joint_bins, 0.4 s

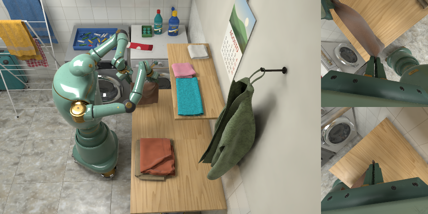R joints 95 -4 -61 72 97 -122 49, 581 76 1125, 44 16 -88, 78 -54 30, 3. L joints 126 29 -88 126 136 -110 79, 378 78 1127, 31 0 -95, -77 -59 -25, 5. Torso joints 308. Base. Camera 490 -1166 2450, 6 60 -80, 100 -6 3

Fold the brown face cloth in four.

117 137 127 138 120 137 147 0 123 120 118 128 112 139 158 15 129 128 128 128
